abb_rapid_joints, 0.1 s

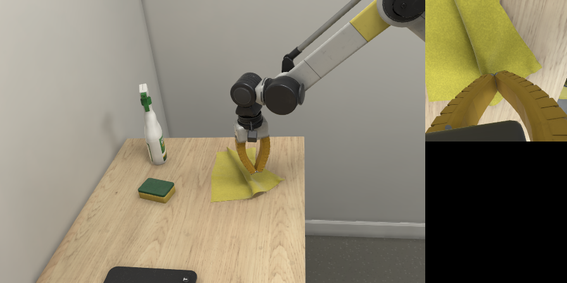R joints -30 50 133 0 91 55, 580 321 51, -1 -1 -100, -42 -91 1, 0. Torso joints 205. Camera -228 928 792, 73 -43 -53, -57 -81 -12
MoveAbsJ [-30.3,49.6,132.7,-0.1,90.6,55.0], vmax, fine, tool0;
g_MoveTo 0.0;
Set_torso [205.0];

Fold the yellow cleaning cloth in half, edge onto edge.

MoveAbsJ [-30.2,49.4,133.0,0.2,90.1,54.8], vmax, fine, tool0;
